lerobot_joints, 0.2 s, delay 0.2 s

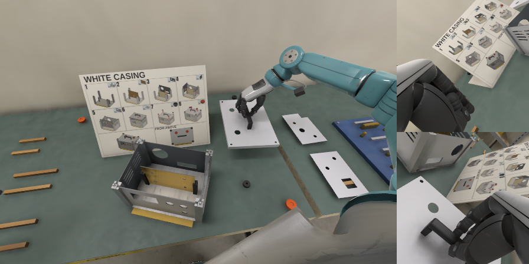R joints 62 69 -64 76 115 -68 -71, 474 -417 974, 0 -1 -100, 40 92 0, 7, tips 14 34 124, 21 56 125, 1 57 124. L joints 19 69 -16 109 97 -46 -32, 470 308 1032, 22 -22 -95, -66 68 -31, 0, tips 21 -44 80, 18 -47 124, 6 -43 74. Torso joints 369. Base. Head -26 48. Camera 119 -35 1423, 59 -30 -75, -45 -90 0
{"right_j1.pos": 62.2, "right_j2.pos": 68.9, "right_j3.pos": -63.6, "right_j4.pos": 75.8, "right_j5.pos": 114.8, "right_j6.pos": -67.6, "right_j7.pos": -70.8, "right_grip.pos": 8, "right_thumb_x.pos": 14.3, "right_thumb_y.pos": 34.0, "right_thumb_z.pos": 124.0, "right_index_x.pos": 21.3, "right_index_y.pos": 56.0, "right_index_z.pos": 125.3, "right_middle_x.pos": 1.3, "right_middle_y.pos": 56.7, "right_middle_z.pos": 124.5, "left_j1.pos": 19.2, "left_j2.pos": 69.4, "left_j3.pos": -16.0, "left_j4.pos": 109.1, "left_j5.pos": 96.9, "left_j6.pos": -46.0, "left_j7.pos": -32.0, "left_grip.pos": 0, "left_thumb_x.pos": 20.6, "left_thumb_y.pos": -43.8, "left_thumb_z.pos": 80.4, "left_index_x.pos": 17.7, "left_index_y.pos": -47.3, "left_index_z.pos": 124.4, "left_middle_x.pos": 5.9, "left_middle_y.pos": -43.4, "left_middle_z.pos": 74.3, "t1.pos": 368.6, "forward.pos": 0.0, "left.pos": 0.0, "turn_left.pos": 0.0, "pan.pos": -26.4, "tilt.pos": 48.4}

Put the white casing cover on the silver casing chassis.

{"right_j1.pos": 67.7, "right_j2.pos": 76.0, "right_j3.pos": -62.7, "right_j4.pos": 88.6, "right_j5.pos": 109.6, "right_j6.pos": -63.4, "right_j7.pos": -46.7, "right_grip.pos": 0, "right_thumb_x.pos": 21.2, "right_thumb_y.pos": 75.7, "right_thumb_z.pos": 100.7, "right_index_x.pos": 19.1, "right_index_y.pos": 27.2, "right_index_z.pos": 109.7, "right_middle_x.pos": 4.4, "right_middle_y.pos": 42.8, "right_middle_z.pos": 117.4, "left_j1.pos": 19.1, "left_j2.pos": 69.4, "left_j3.pos": -15.9, "left_j4.pos": 109.1, "left_j5.pos": 97.0, "left_j6.pos": -45.9, "left_j7.pos": -32.1, "left_grip.pos": 0, "left_thumb_x.pos": 20.6, "left_thumb_y.pos": -43.9, "left_thumb_z.pos": 80.5, "left_index_x.pos": 16.8, "left_index_y.pos": -48.3, "left_index_z.pos": 125.0, "left_middle_x.pos": 5.8, "left_middle_y.pos": -43.2, "left_middle_z.pos": 74.4, "t1.pos": 368.5, "forward.pos": 0.0, "left.pos": -0.1, "turn_left.pos": 0.0, "pan.pos": -26.4, "tilt.pos": 48.5}
